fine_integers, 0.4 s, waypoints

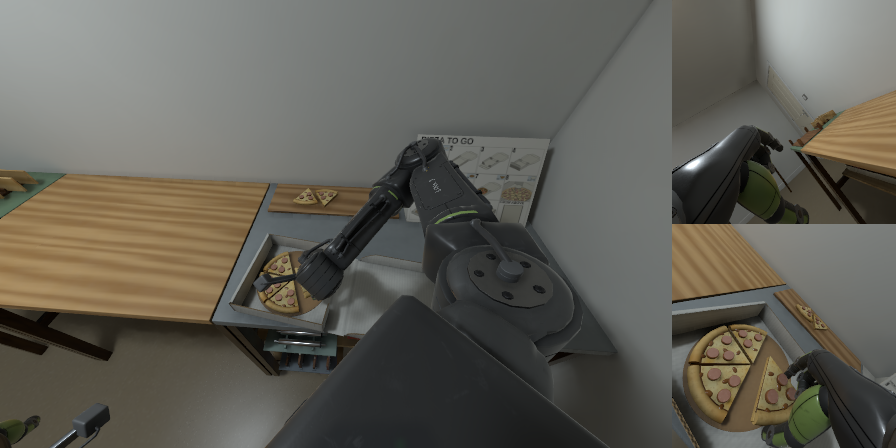R 339 -227 899, 0 0 -100, 83 -56 0, 46, tips 16 5 125, 15 88 126, 7 44 67, -10 41 60, -22 40 54. L 459 279 1002, 68 19 -71, -68 -18 -71, 57, tips 15 2 125, 15 -96 126, 6 -44 74, -10 -40 66, -21 -39 60. Base. Head -44 47. Camera 79 -55 1443, 49 -48 -73, -70 -71 0
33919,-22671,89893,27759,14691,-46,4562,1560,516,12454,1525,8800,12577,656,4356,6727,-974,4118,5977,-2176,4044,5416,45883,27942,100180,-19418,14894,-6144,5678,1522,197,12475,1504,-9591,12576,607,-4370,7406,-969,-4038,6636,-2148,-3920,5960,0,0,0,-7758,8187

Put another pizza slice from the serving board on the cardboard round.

33818,-22570,85287,27779,14745,-56,3077,1489,848,12532,1551,8477,12600,654,4357,6719,-977,4128,5968,-2153,4047,5405,45898,27911,100211,-19421,14902,-6139,5671,1516,196,12477,1499,-9588,12577,607,-4370,7415,-973,-4072,6554,-2135,-3920,5968,7,5,2,-7744,8190
